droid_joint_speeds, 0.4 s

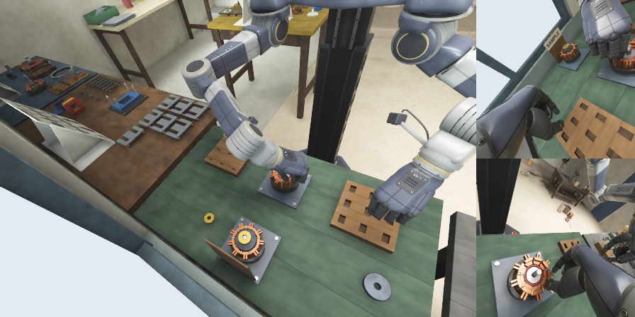R joints 14 84 -90 68 120 -80 -81, 444 31 893, 1 0 -100, -65 76 -1, 5, tips 15 32 124, 15 62 125, 7 44 74, -10 40 66, -22 39 59. L joints 73 64 -72 112 67 -78 5, 462 254 931, 0 0 -100, -91 43 0, 5, tips 15 -33 124, 16 -61 125, 7 -44 74, -10 -40 66, -22 -39 60. Torso joints 526. Base. Camera 780 165 1441, -46 -45 -77, -53 83 -17

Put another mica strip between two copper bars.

[0.22, 0.10, 0.07, 0.13, 0.13, -0.36, -0.32, 0.94, 0.000, 0.000, 0.000, 0.000, 0.000, 0.000, 0.000, 0.000, 0.000, 0.000, 0.000, 0.000, 0.000, 0.000, 0.000, -0.01, 0.02, 0.02, 0.00, 0.01, -0.01, 0.01, 0.95, 0.000, 0.000, 0.000, 0.000, 0.000, 0.000, 0.000, 0.000, 0.000, 0.000, 0.000, 0.000, 0.000, 0.000, 0.000, -0.006, 0.000, 0.000, 0.000]
